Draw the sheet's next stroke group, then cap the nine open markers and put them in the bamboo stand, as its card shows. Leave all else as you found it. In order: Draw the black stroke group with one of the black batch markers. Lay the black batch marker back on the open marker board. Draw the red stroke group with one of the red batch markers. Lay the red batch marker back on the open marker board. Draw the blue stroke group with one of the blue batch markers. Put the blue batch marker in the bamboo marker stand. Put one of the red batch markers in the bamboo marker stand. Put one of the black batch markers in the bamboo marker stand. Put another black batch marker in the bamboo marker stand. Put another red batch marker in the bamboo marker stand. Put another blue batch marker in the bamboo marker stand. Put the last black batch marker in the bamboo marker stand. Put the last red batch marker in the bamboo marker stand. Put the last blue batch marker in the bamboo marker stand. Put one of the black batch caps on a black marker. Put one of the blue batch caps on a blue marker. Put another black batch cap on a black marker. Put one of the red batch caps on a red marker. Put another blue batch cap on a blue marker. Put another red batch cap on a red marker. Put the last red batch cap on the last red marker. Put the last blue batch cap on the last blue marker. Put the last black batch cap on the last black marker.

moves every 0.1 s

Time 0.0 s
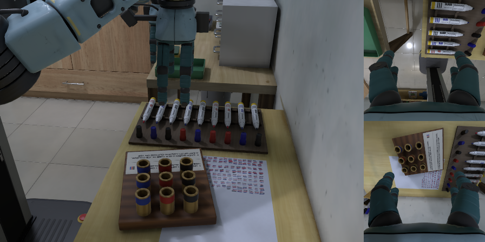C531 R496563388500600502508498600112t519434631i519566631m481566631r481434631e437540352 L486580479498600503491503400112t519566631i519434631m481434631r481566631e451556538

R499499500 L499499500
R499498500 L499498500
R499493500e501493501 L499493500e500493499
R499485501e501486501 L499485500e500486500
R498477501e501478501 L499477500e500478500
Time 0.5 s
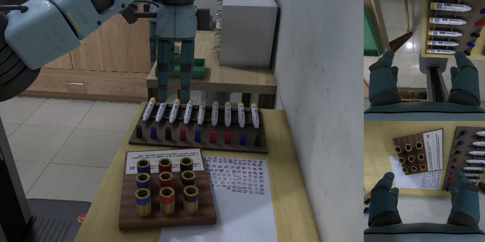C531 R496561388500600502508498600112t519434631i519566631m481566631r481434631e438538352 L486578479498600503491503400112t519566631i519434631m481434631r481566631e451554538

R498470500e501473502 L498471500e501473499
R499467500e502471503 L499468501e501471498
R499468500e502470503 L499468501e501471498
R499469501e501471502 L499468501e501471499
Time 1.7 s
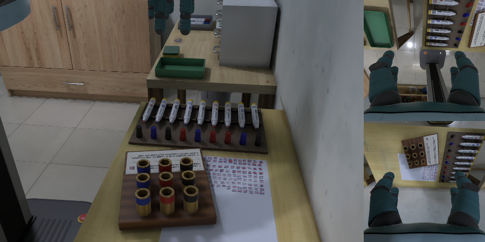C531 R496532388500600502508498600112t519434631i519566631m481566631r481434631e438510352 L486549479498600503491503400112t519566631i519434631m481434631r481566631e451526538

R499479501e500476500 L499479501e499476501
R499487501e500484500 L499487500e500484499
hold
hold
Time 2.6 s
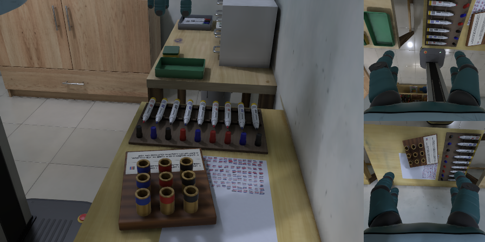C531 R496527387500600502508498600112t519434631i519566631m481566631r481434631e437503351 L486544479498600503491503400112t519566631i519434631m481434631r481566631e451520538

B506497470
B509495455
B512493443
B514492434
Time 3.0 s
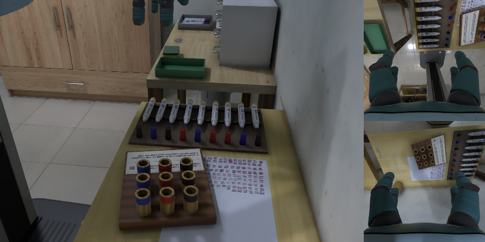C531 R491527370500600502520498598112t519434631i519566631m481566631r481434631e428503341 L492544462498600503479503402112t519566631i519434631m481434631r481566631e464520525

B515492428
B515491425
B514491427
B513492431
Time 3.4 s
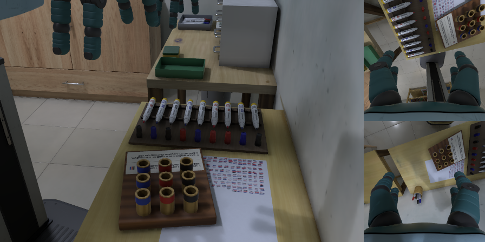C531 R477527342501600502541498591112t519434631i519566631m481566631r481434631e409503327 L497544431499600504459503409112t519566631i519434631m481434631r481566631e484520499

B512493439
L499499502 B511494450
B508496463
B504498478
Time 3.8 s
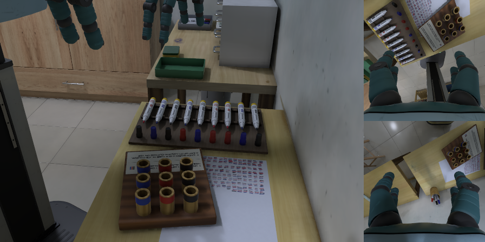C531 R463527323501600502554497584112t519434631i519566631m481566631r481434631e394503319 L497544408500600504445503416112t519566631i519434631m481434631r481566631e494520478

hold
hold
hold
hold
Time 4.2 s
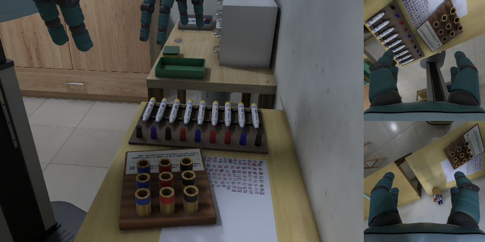C531 R461527322501600502555498583112t519434631i519566631m481566631r481434631e392503319 L496544407500600504444503417112t519566631i519434631m481434631r481566631e494520476

hold
hold
hold
hold
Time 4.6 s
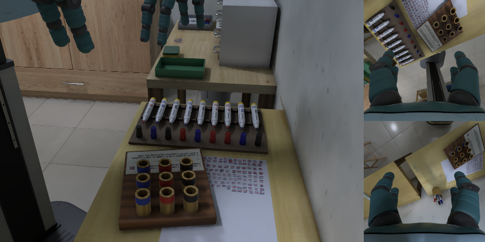C531 R461527322501600502555498583112t519434631i519566631m481566631r481434631e392503319 L497544407500600504444503417112t519566631i519434631m481434631r481566631e494520476

hold
hold
hold
L501507507500505500500t500490500i500510500m500510500r500490500e501497510
L503516515500510500500t500488500i500512500m500512500r500488500e501496521
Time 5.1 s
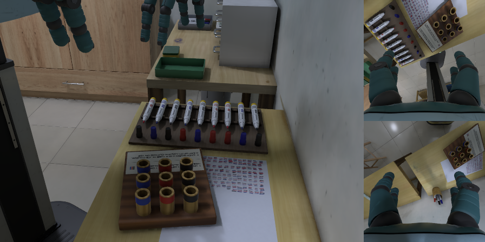C531 R461527322501600502555498583112t519434631i519566631m481566631r481434631e392503319 L497544407500600504443503418112t519564631i519436631m481436631r481564631e494520477

L507529526500517500500t500489500i500511500m500511500r500489500e500494537
L510539535500522500500t500489500i500511500m500511500r500489500e498492546
L514548540500527500500t500489500i500511500m500511500r500489500e494498551
L516552543500530500500t500489500i500511500m500511500r500489500e491503547
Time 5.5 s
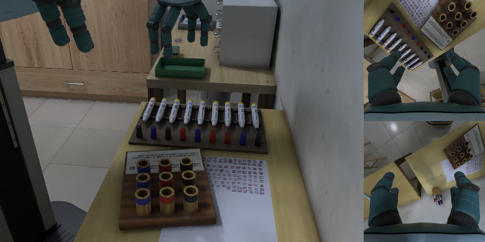C531 R461527322501600502555498583112t519434631i519566631m481566631r481434631e392503319 L500556417501600504426503433081t519548631i519450632m481450632r481550632e494518491

L517555544500532500500t500489500i500511500m500511500r500489500
L516555546500533500500t500489500i500511500m500511500r500489500
L516555547500533500500t500489500i500511500m500511500r500489500
L516554548500533500500t500488500i500511500m500511500r500489500
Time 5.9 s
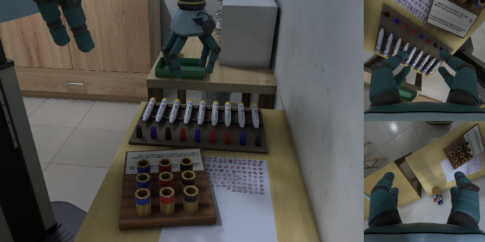C531 R461527322501600502555498583112t519434631i519566631m481566631r481434631e392503319 L506575432502600503406503466055t519535631i519463632m481463632r481537632e489521506

L516556547500533500500t500488500i500512500m500512500r500488500
L516558545500531500500t500489500i500512500m500512500r500488500
L513557538500527500500t500494499i500511499m500511499r500489499
L510554530500521499500t500496499i500507499m500507499r500494499
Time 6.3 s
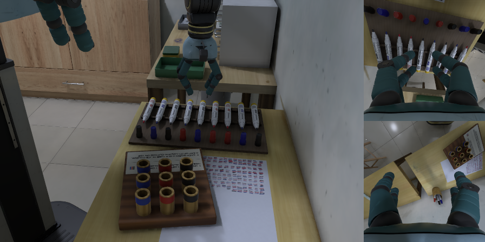C531 R461527322501600502555498583112t519434631i519566631m481566631r481434631e392503319 L512595447502600502400502501029t519521631i519476632m481476632r481524632e484523515

L506545520500513499500t500496499i500504499m500504499r500496499
L502534511500507499500t500492498i500510497m500510497r500490497
L500520505t500498500i500504499m500504499r500496499
Lt500502501i500500501m500500501r500500501
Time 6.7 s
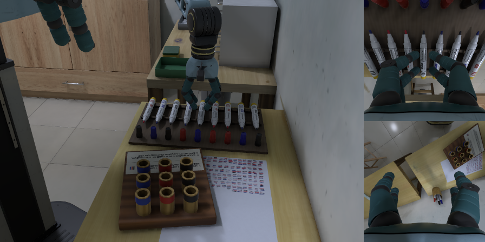C531 R461527322501600502555498583112t519434631i519566631m481566631r481434631e392503319 L514608452503600502401503513015t519515630i519484630m481484630r481516630e482526516

hold
L499500500i500497501m500497501
hold
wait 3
L498498499
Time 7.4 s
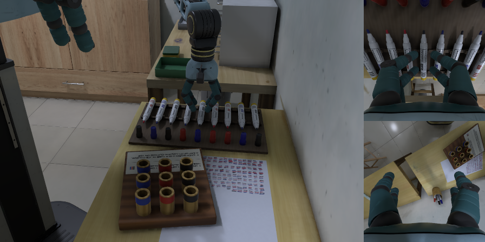C531 R461527322501600502555498583112t519434631i519566631m481566631r481434631e392503319 L514609452503600502401503514022t519519631i519481631m481481631r481519631e482526516

hold
hold
hold
L500507499
L501515498
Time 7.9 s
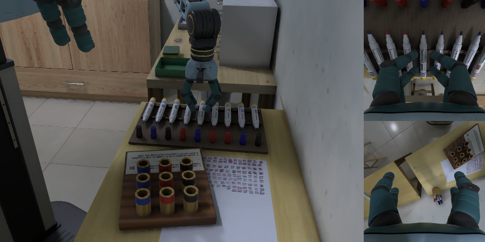C531 R461527322501600502555498583112t519434631i519566631m481566631r481434631e392503319 L514609452503600502401503513022t519519631i519481631m481481631r481519631e482526516

L501520498499501500500
L500519499
L499513500
hold
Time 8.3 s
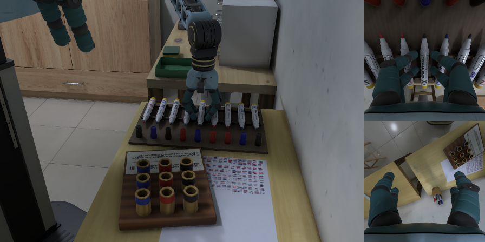C531 R461527322501600502555498583112t519434631i519566631m481566631r481434631e392503319 L514616451503600501401503514022t519519631i519481631m481481631r481519631e483529514

hold
hold
L499501500t500495500i500505500m500505500r500494500
L499502500
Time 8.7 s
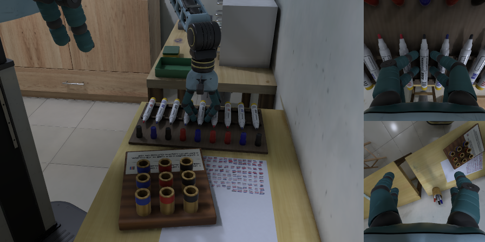C531 R461527322501600502555498583112t519434631i519566631m481566631r481434631e392503319 L514616451503600501401503514018t519517631i519482631m481482631r481517631e483529514

Lt500495500
Lt500495500i500505500m500505500r500494500
Lt500498499i500502499m500502499r500496498
L499498500t500495498i500509497m500509497r500491496
L499489499t500491496i500515494m500515494r500485493
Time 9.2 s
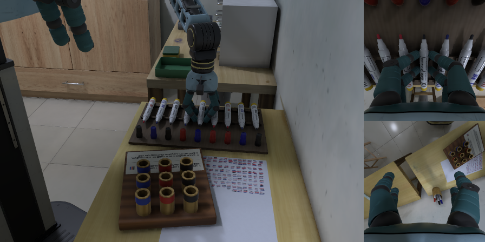C531 R461527322501600502555498583112t519434631i519566631m481566631r481434631e392503319 L514617451503600501401503514013t519514631i519485631m481485631r481514631e483529513

L498477497500501500500t500490496i500517493m500517493r500484493
L498461491498507498500m500516493
L499452484496516496500
L501457473493529493500
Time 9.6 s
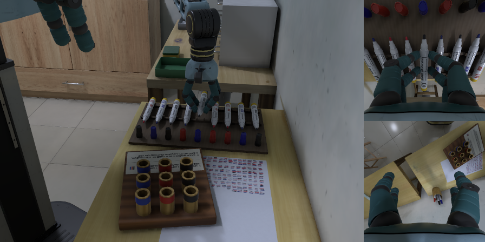C531 R461527322501600502555498583112t519434631i519566631m481566631r481434631e392503319 L514606448505600499402505521011t519513631i519486631m481486631r481513631e482526516

L503468465490539491500
L505479460488545489500
L506485461488547487500
L506488462488547485500e504500493
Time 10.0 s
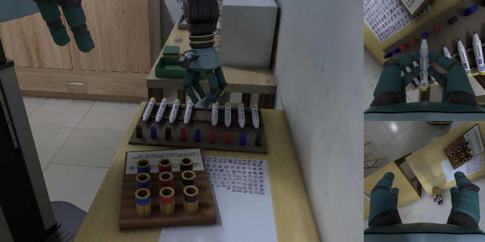C531 R461527322501600502555498583112t519434631i519566631m481566631r481434631e392503319 L516597435513598482425521562011t519513631i519486631m481486631r481513631e483525515

L505490463489547484500e504500493
L504492462489547482500e505501491
L503494461490546481500
L503497459490545479500
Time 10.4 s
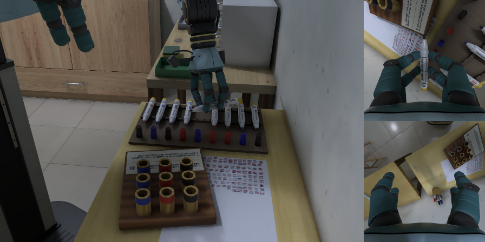C531 R461527322501600502555498583112t519434631i519566631m481566631r481434631e392503319 L518594422516591463473540587011t519513631i519486631m481486631r481513631e485525512

L503498457490545477500
L503500457489544476500
L503502457489543475500
L503503458489542473500
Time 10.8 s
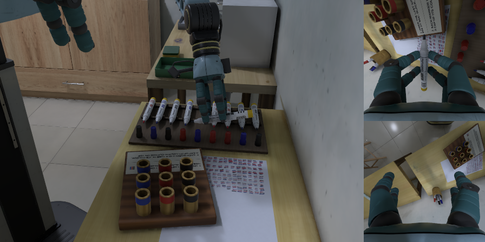C531 R461527322501600502555498583112t519434631i519566631m481566631r481434631e392503319 L519594406514582444531550581011t519513631i519486631m481486631r481513631e487528506

L504504458489541472500
L506505459489540470500
L507506460489539469500
L506507461488538468500
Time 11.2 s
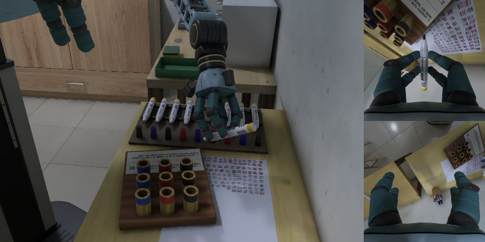C531 R461527322501600502555498583112t519434631i519566631m481566631r481434631e392503319 L520595392509570429578539548011t519513631i519486631m481486631r481513631e488533498

L505509461488537468500
L506518464488534469500
L506527468489529472500
L504532479491520480500
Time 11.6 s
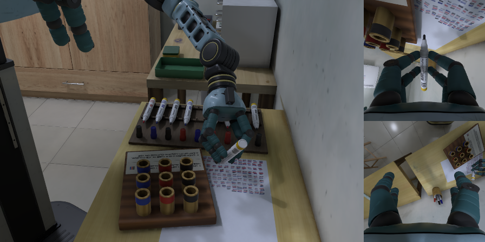C531 R461527322501600502555498583112t519434631i519566631m481566631r481434631e392503319 L522600379499558419599510507011t519513631i519486631m481486631r481513631e486543487

L501530489494511489500
L499521497
hold
hold
